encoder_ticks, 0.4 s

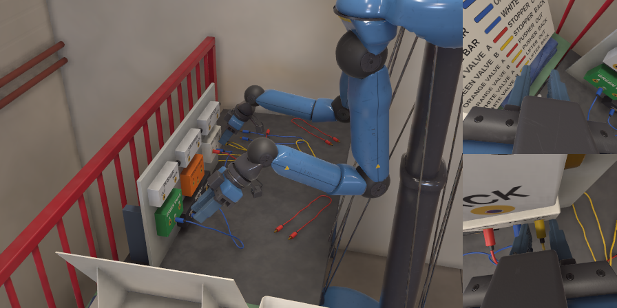R joints 5 2 95 4 -65 -6, 565 -247 162, 53 1 -85, 1 -100 0, 28. L joints 27 -16 136 -1 -72 1, 429 399 332, 65 35 -67, 47 -88 0, 28. Torso joints 831. Base. Camera 32 1381 1157, 25 -81 -53, -96 -28 -3
2107,2068,3124,2088,1314,1978,28,2357,1865,3596,2036,1225,2059,28,831,0,0,2048

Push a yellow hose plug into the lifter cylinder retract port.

2109,2055,3160,2089,1292,1977,28,2357,1865,3596,2037,1225,2059,28,831,0,0,2048
